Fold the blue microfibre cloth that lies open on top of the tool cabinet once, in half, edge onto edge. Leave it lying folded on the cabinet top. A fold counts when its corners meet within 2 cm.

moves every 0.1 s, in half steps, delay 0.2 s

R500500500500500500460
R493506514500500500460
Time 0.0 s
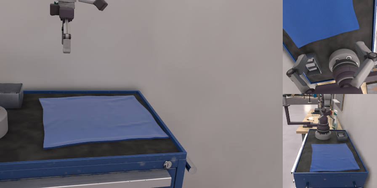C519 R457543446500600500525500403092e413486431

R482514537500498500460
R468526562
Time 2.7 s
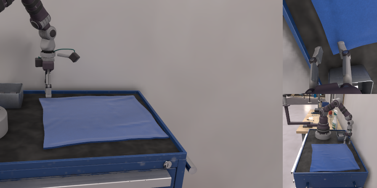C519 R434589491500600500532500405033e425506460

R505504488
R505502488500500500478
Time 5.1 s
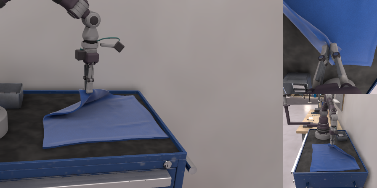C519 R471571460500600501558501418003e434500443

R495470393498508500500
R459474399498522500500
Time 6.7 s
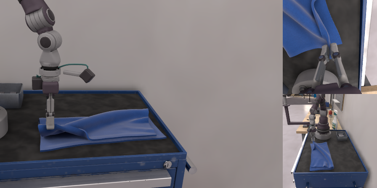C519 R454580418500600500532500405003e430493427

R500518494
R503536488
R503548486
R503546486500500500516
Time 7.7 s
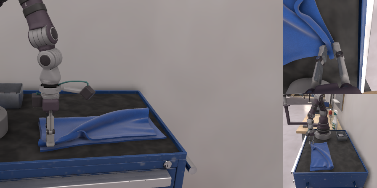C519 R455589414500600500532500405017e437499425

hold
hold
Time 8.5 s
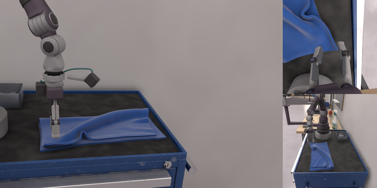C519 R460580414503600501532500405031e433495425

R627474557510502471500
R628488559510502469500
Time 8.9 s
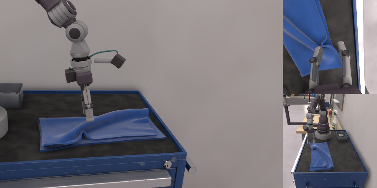C519 R478573422517598505531499405031e433496427

R628526559512502469500
R621536556512502471500
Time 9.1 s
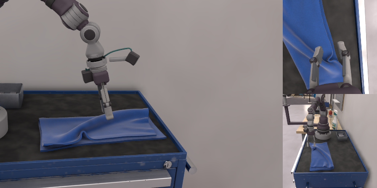C519 R489573427525596507531499405031e437499427

R605542549510502473500
R586540540507500478500
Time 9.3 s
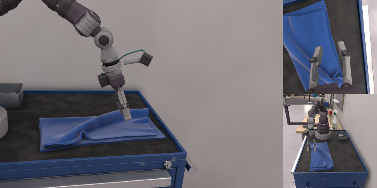C519 R499576432533594510530500405031e442505428

R556528526505500484500
hold
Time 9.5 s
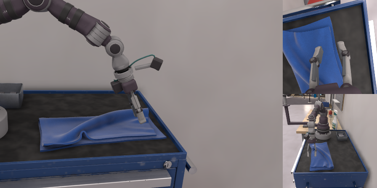C519 R508579435540591512530500405031e446512428

R512506505
hold
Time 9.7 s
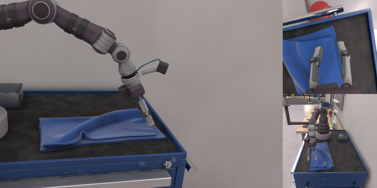C519 R512581437543589514530500405031e449518429

hold
hold
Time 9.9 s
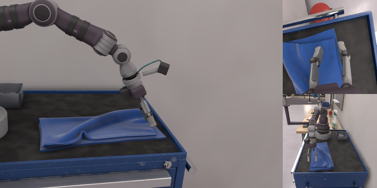C519 R513582438544589514530500405031e449520429

R502518502
R504536502500500498500
R504546504
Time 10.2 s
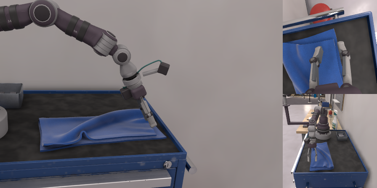C519 R513582438544589514530500405031e449520429

R504544504500500496492
R502530506
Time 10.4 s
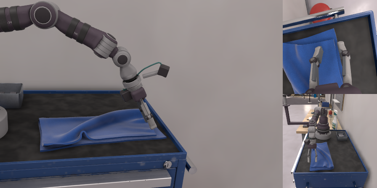C519 R514585438545588514530500405031e450523429

R499516510500500498484
R497504512
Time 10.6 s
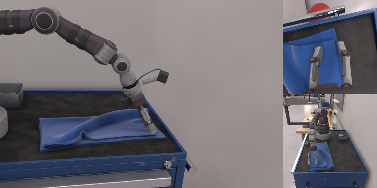C519 R514589438546588514530500405030e450525429

R497502512500500500490
R497500512500500500492
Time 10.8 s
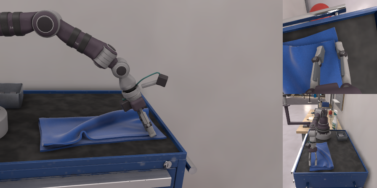C519 R514590439546588514530499405020e450525430

R495500514502500500494
hold
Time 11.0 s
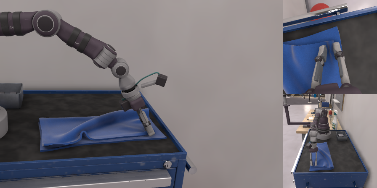C519 R514590440546588514530499405012e450525430

hold
hold
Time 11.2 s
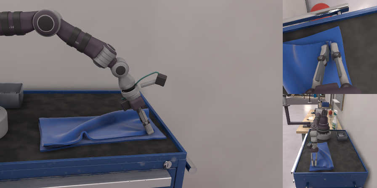C519 R513590441546588514530500405005e450525431

R500500502
hold
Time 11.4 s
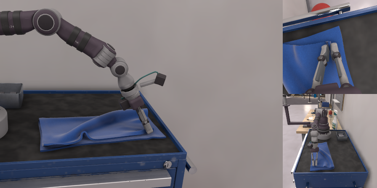C519 R513590442546588515530500405005e450525431

hold
R504482498
R510468497500500496500
R520468493503498492500
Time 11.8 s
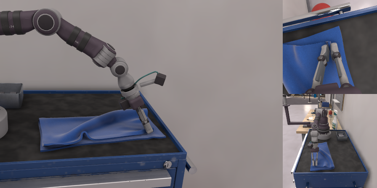C519 R513590442546588515530500405005e450525431

R529480492503498488500
R529504492503498488500
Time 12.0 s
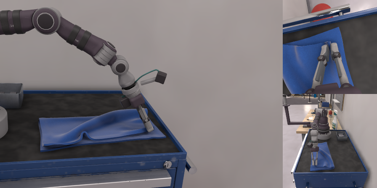C519 R513588442546587515530500405004e450524431

R522520493503498490500
R512522495
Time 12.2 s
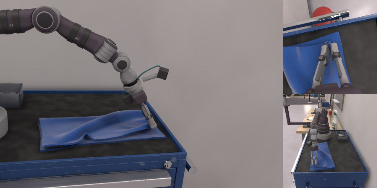C519 R516586441549585516531500405004e450525430

hold
R502504498
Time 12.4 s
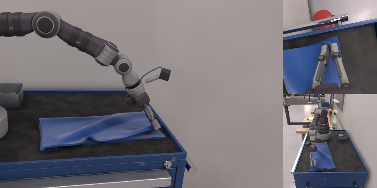C519 R518587440551584517531500405004e451527429

hold
hold
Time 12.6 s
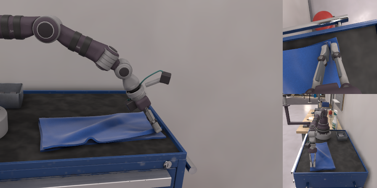C519 R518588440552584517532500405004e451529429

hold
R502500494500500500515
R505500490500500500527
R505498486
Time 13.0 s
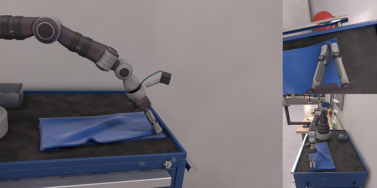C519 R518588440552584517532500405004e451529429

R503492486
R497466490
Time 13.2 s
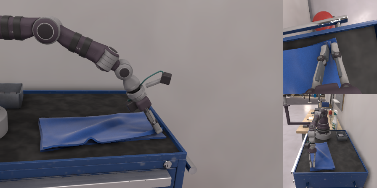C519 R519588439552584517532500405008e451529428

R488438493498500504500
R466410498497500510500
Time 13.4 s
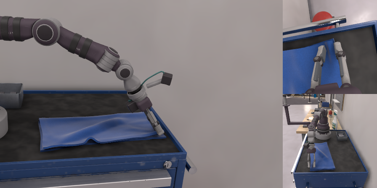C519 R519588438552584517532500405023e451529428

R440398498495500516500
R412402500495502522500
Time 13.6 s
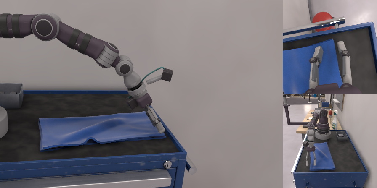C519 R519584438552584517532500405032e450525428

R392414499492502528500
R376432498490502533500
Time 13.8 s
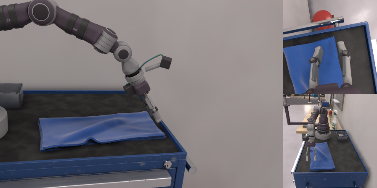C519 R515576437549586516532500405032e448516428

R366446499490502535500
R360460499490502537500
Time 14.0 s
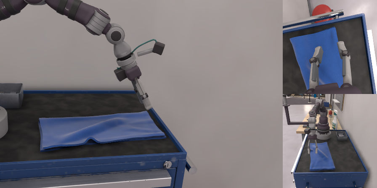C519 R507568437543589514531500405032e443506429

R360472499490502537500
R370482497490502535500
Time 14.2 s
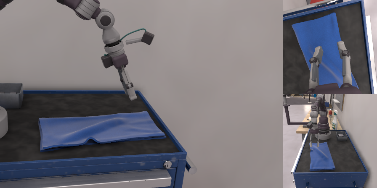C519 R496563437535593511530500405032e437499430

R388490499490502531500
R426496499493502522500
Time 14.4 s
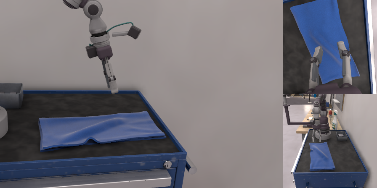C519 R485560437525596508530501404032e430493431

R460500499
hold
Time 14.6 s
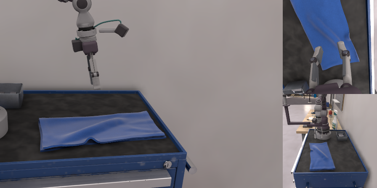C519 R475559437517598506529500404032e425490431

R496500500500500504500
hold
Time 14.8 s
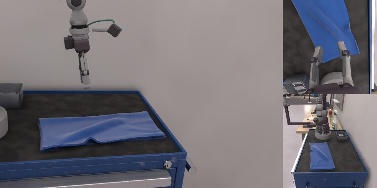C519 R470559437513599504528500404032e422489431

hold
hold
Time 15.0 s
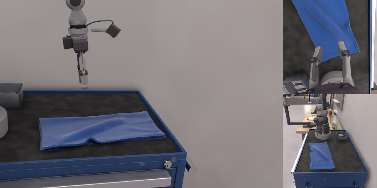C519 R470559437512599504528500404032e422489431

hold
hold
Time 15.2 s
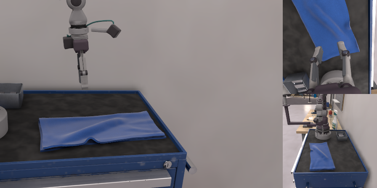C519 R470559437511599504528500404032e423489431

hold
hold
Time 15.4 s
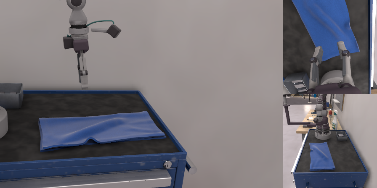C519 R470559437511599504528501404032e423489431

hold
hold
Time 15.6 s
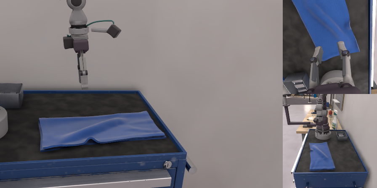C519 R470559437511599504528501404032e423489431

hold
hold
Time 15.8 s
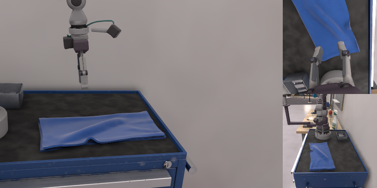C519 R470559437511599504528501404032e423489431

done
